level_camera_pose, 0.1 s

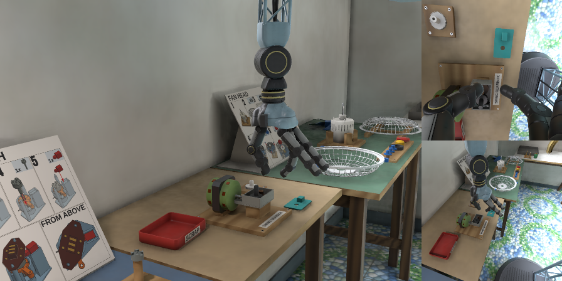R 161 353 1181, 3 100 -2, 84 -3 -54, 30, tips 0 -28 175, 30 123 159, 0 26 178, -30 125 157. Camera 480, -1 23 97, 100 2 0
R540588545503600498584497446030t500500500i500500500m500500500r500500500

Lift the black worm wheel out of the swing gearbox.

R533587540503600498584496446030i500502498
